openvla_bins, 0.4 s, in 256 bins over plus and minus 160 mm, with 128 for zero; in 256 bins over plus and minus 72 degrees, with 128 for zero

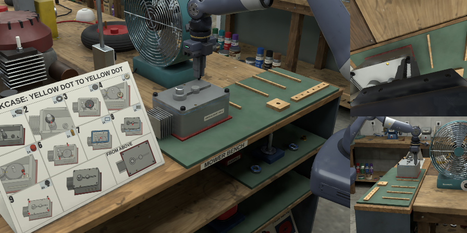R 81 -147 1363, 0 88 48, 75 -32 58, 12. Base. Camera 653, 0 -88 -48

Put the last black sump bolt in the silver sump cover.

128 128 128 128 128 128 0 128 128 128
